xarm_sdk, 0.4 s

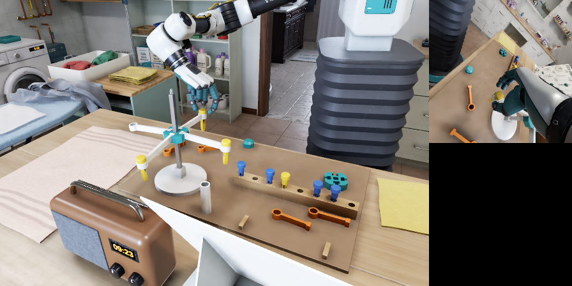R 366 -508 176, 2 3 -100, 23 97 4, 37, tips 14 21 124, 24 72 125, 6 74 125, -10 41 62, -22 40 55. Base. Camera 1223 -265 553, -85 -21 -49, -22 97 -4
arm.set_servo_cartesian([366.1, -507.8, 176.0, 178.0, 0.8, 166.9])
arm.set_gripper_position(328)
arm.move_thumb(14.4, 20.7, 124.2)
arm.move_index(23.7, 71.9, 125.0)
arm.move_middle(6.2, 73.6, 125.3)
arm.move_ring(-10.1, 41.1, 61.5)
arm.move_little(-21.6, 39.7, 55.4)
base.move(0.0, 0.0, 0.0)

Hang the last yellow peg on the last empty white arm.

arm.set_servo_cartesian([366.7, -507.9, 181.2, 178.0, 0.8, 166.9])
arm.move_thumb(14.6, 20.4, 124.2)
arm.move_index(23.7, 72.4, 125.0)
arm.move_middle(6.3, 72.6, 125.3)
arm.move_ring(-10.1, 40.9, 65.2)
arm.move_little(-21.5, 39.5, 58.9)
base.move(-0.1, 0.0, 0.0)
